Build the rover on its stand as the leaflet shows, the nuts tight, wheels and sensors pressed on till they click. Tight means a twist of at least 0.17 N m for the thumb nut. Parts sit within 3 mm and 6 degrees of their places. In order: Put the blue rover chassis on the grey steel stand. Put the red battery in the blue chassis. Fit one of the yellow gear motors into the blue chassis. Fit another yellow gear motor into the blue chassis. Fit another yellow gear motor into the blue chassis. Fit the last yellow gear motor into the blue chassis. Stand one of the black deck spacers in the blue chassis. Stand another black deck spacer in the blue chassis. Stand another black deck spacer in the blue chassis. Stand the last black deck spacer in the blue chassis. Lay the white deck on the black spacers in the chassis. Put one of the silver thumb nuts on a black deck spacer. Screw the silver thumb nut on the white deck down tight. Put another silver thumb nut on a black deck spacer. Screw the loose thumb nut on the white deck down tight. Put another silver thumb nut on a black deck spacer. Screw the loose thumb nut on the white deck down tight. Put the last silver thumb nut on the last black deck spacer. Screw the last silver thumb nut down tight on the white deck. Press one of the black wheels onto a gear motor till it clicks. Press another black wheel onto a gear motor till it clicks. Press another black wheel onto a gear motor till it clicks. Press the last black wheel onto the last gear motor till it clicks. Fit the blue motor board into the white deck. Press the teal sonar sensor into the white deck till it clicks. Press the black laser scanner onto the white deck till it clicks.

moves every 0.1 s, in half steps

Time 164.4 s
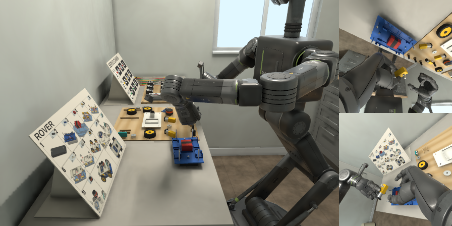C522 R520586504499514401403525504032t515514625i514580626m506544574r490540566l479539559e568595623 L520587480534517592482405524007t515469624i515440626m507455563r490458556l478458551e573546416

R465524570548454506500t500508500i500494500 L507524512457548523500e461462545
R469522562549454511500t500502500i500496500 L509522511461546525500e475464537
R471524558548452516500t500499500i500497500 L511522511462548529500e479470531
R472524555549448521500t501503499i501493499m500500499r500500499 L510522513464552535500e482466529
R474532555550444525500t500502500i500499500m500500501r499500500 L511528514465554540500e491472517
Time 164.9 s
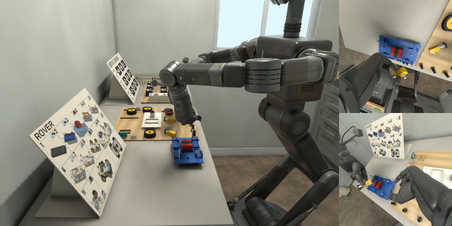C522 R513594521533553422406521475021t515521625i515570626m506544574r490540566l479539559e556564635 L522595481558556559520420556007t515469624i515440626m507455563r490458556l478458551e566538426

R476528554547440532500r500500501 L511524514467556546500
R479538554545440536500m500500501r500500501 L514532512472556549500
R479534554542442541500 L516526511477556553500
R480540556538442546500 L519532508482556555500
R481542557533442550500 L519534508487556555500
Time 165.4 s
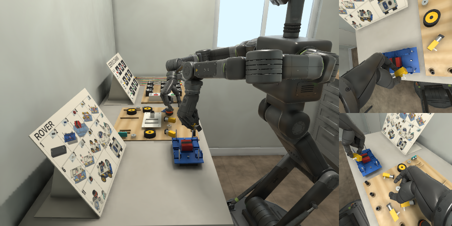C522 R506606539537589473425511435019t515523625i515570626m506544575r490540567l479539559e552560632 L524605483542590511578458546007t515469624i515440626m507455563r490458556l478458551e567532425

R479546561527442552500 L519536508494556555500
R480552563523446553500e509502508 L518538507499554554500e528518461
R484550555515454546500 L516536505503546546500e529526460
R492542542510464535500 L512528503505536536500e527530466
R496524524504480522500 L508516501503520520500e515518481
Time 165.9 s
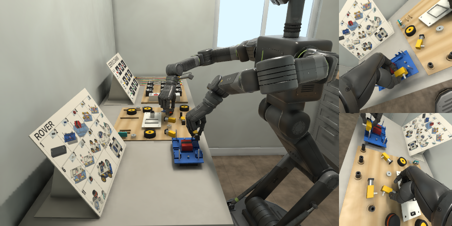C522 R500617553507600498454501411019t515523625i515570626m506544575r490540567l479539559e556561636 L526614485506600499599494511007t515469624i515440626m507455563r490458556l478458551e573537416

R499508508502492509500 L504506499502508509500e507508492
L500500497
hold
hold
hold
R503496498
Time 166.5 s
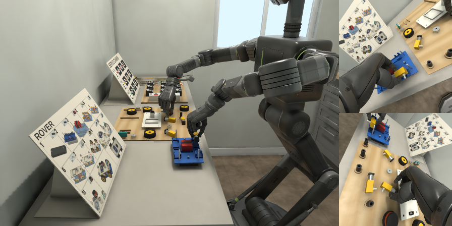C522 R500620555501600500459500409019t515523625i515570626m506544575r490540567l479539559e557561637 L527615484500600500600500504007t515469624i515440626m507455563r490458556l478458551e574538415

R502496496 L503498498
hold
hold
hold
L500502497
L500510497500502503500
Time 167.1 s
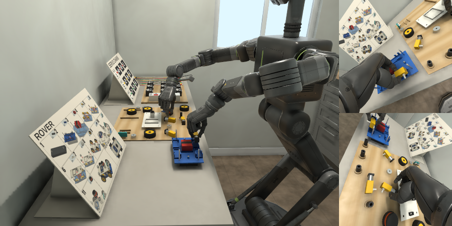C522 R500619555501600500459500409019t515523625i515570626m506544575r490540567l479539559e557561636 L527616484500600500600500504007t515469624i515440626m507455563r490458556l478458551e574538414

L500516497
L502520499
L502522499
L503522500
L502512499
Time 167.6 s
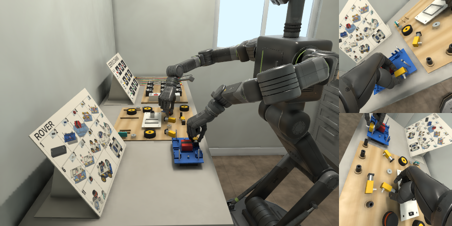C522 R500619555501600500459500409019t515523625i515570626m506544575r490540567l479539559e557561636 L526621484499600500600501504007t515469624i515440626m507455563r490458556l478458551e574542415

hold
hold
Lt501493499i501508498
L502496499t500498499i500503499
Lt500501500i500499500
Li500498500
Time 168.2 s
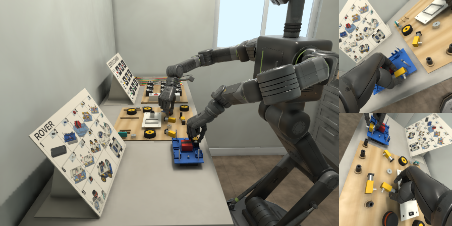C522 R500619555501600500459500409019t515523625i515570626m506544575r490540567l479539559e557561636 L526621484499600500600501504008t515470624i515440626m507455563r490458556l478458551e574542415

Lt500501500i500498500
Lt500502500i499498500
Lt500505500i499494500m500500502r500501501l500501501
Lr500503503
Lt500501500m500501507r500501506l501502505
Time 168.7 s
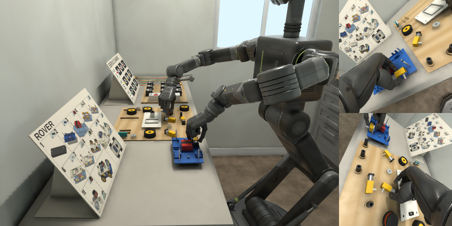C522 R500619555501600500459500409019t515523625i515570626m506544575r490540567l479539559e557561636 L526621484499600500600501504015t515474624i515434626m507455564r490458557l478459551e574542415

Lm500503506r500501505l501501503
R502508499 Lm500501506l500501502
R503526498501498502500 Lm500500505r500500502l500501504
R503538498t500506500i500493500 Lr500500502
R503536498 Lr500500502l501500504
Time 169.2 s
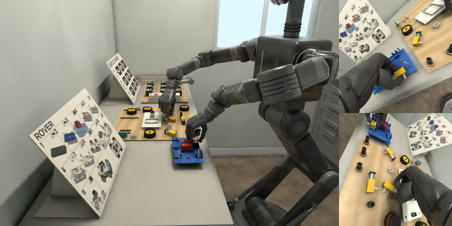C522 R500624555500600500460500408017t515524625i515569626m506544575r490540567l479539559e557563636 L526621484499600500600501504015t515474624i515431626m507457573r490460563l478461558e574542415

R502524499t500506500i500493500 Lr500500502
Rt500505500i501493500 Lr500500502
Rt500505500i501493500
Rt500501499i500497499 Lm500500501
Rt501506498i501494497m500500499r500500499
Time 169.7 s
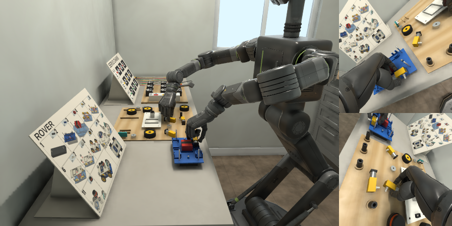C522 R500627555500600500460500408007t515530625i515561627m506544575r490540567l479539559e557564635 L526621484499600500600501504015t515474624i515431626m507457573r490460566l479461560e574542415

Rt501510497i502490496m500500497r500500497l500500497
Ri501491497l501500497
Rm500500497r500500497
R502490499m500500497r500500497l501501497
R502476499m500500497r500500497
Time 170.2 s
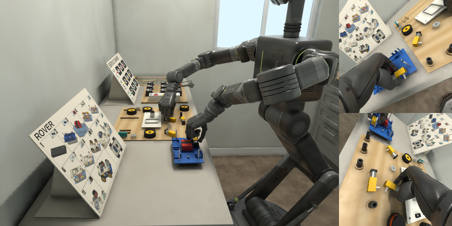C522 R500627555500600500460500408006t515530624i516560625m507544571r490540562l479539556e557564635 L526621484499600500600501504015t515474624i515431626m507457574r490460566l479461560e574542415

R502470499
Rm500500497r500500497l500500498
hold
hold
Rm500500497r500501498l500501498
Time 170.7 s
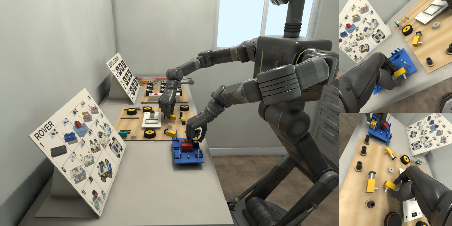C522 R500624555500600500460500408006t515530624i516560625m507544567r490540559l479540553e557563636 L526621484499600500600501504015t515474624i515431626m507457574r490460566l479461560e574542415

hold
R507486482500506500500 L503484498
R516464455500516500500m500501498r499501499l500501499 L504460495
R527448421500526500500 L506442472500502500500e526456475
R537446394500534500500 L516442432500506500500e563454444
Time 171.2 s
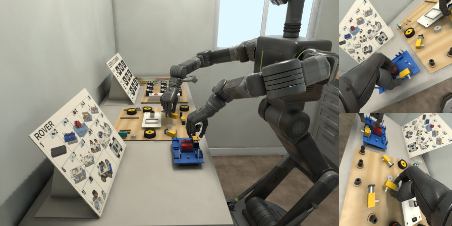C522 R503617545500600500449500414007t515530624i516560625m507545563r490541557l478542551e554563634 L527614481499600500600501503015t515474624i515431626m507457574r490460566l479461560e576538413

R542450374500540500500r500502499 L524448393500510500500
R541452367501544502500 L528454372502514499500e631468411
R543458366500546500500 L530462366502514499500e639480425
R543462369500548500500 L529464367500516500500e645488436
R544470370500550500500 L530466368499516498500e640506453
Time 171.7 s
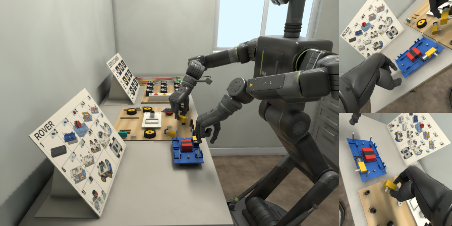C522 R513607512501600500421501439007t515530624i516560625m507545563r490543556l478542551e540567610 L533604449499600500600501491015t515474624i515431626m507457574r490460566l479461560e607532393

R541470370500550503500 L527462368499516498500e639518464
R543482369500550500500 L530470366499514498500
R544488367500548500500e493504321 L529470367500514500500
R544500367500546500500e514498322 L526470376500514500500
R545516372501544502500e530490333 L523478396499512498500
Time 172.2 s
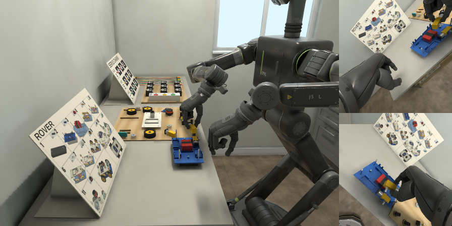C522 R523605478501600500403501476007t515530624i516560625m507545563r490543556l478542551e535568567 L540596416500600501598500479015t515474624i515431626m507457574r490460566l479461560e636538388

R538538392500538500500e533478359 L516486429497508500500
R527558424498530501500e531482400 L508492468497504500500
R512558460498520501500e525498440 L502496496
R507532487498510501500
R503508500
